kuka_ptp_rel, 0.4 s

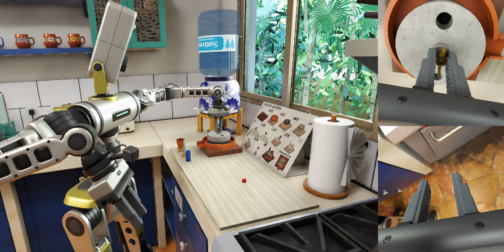R joints 132 104 -118 135 -97 77 19, 357 -353 196, 49 13 -86, 25 -97 0, 31. L joints 42 90 -41 85 -90 91 -66, 356 562 137, 0 0 -100, -88 -48 0, 15. Torso joints 487. Base. Camera 622 -776 531, -30 92 -27, 95 30 -4

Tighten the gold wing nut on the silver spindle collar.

L: PTP_REL {A1 -0.70, A2 0.04, A3 0.64, A4 0.02, A5 0.08, A6 0.03, A7 -39.57}
L: GRIP(0.1)
